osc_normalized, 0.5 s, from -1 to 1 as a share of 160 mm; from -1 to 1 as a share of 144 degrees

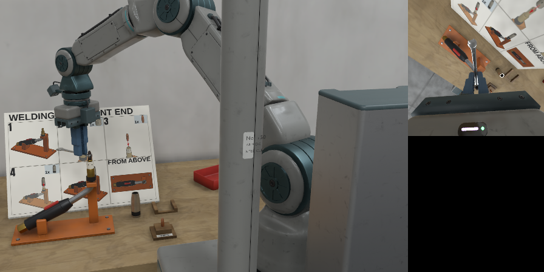R 567 348 1013, 0 0 -100, 71 -70 0, 8. Base. Camera -571 330 1373, 93 -25 -28, -26 -97 1

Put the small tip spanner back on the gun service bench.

[-0.004, -0.072, 0.236, 0.000, 0.000, -0.003, 1.00, 0.000, 0.000, 0.000]
